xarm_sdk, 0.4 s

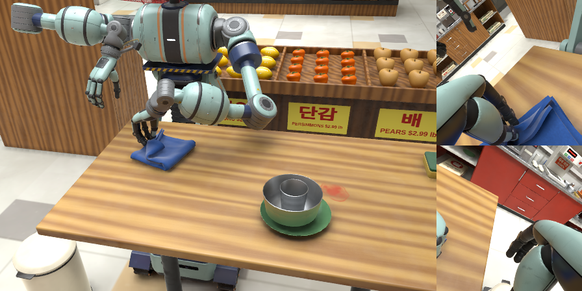R 406 -129 156, 0 -1 -100, 96 -29 0, 60, tips 14 9 125, 21 84 126, 4 84 125, -12 85 122. L 443 14 40, 0 -1 -100, 30 95 -1, 0, tips 15 -40 125, 22 -55 126, 3 -54 125, -13 -48 121. Camera 1468 531 717, -81 -23 -54, -24 97 -4
right.set_servo_cartesian([406.1, -129.0, 155.9, 179.9, 0.4, 73.2])
right.set_gripper_position(534)
right.move_thumb(14.5, 8.9, 124.8)
right.move_index(20.6, 84.5, 125.7)
right.move_middle(4.3, 84.0, 125.3)
right.move_ring(-12.5, 84.6, 121.9)
left.set_servo_cartesian([443.5, 14.1, 40.1, -179.6, 0.2, 162.6])
left.set_gripper_position(0)
left.move_thumb(14.7, -39.9, 125.4)
left.move_index(21.6, -54.5, 126.2)
left.move_middle(3.4, -53.5, 125.4)
left.move_ring(-12.7, -47.6, 121.5)

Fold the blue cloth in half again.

right.set_servo_cartesian([406.2, -128.9, 155.8, 179.9, 0.4, 73.2])
right.set_gripper_position(535)
right.move_thumb(14.5, 9.0, 124.9)
right.move_index(20.5, 84.7, 125.7)
right.move_middle(4.4, 84.4, 125.3)
left.set_servo_cartesian([444.3, 13.8, 41.9, -179.7, 0.2, 162.6])
left.set_gripper_position(645)
left.move_thumb(14.8, -2.0, 125.1)
left.move_index(20.7, -89.0, 126.2)
left.move_middle(3.7, -91.7, 125.8)
left.move_ring(-12.8, -90.3, 122.1)
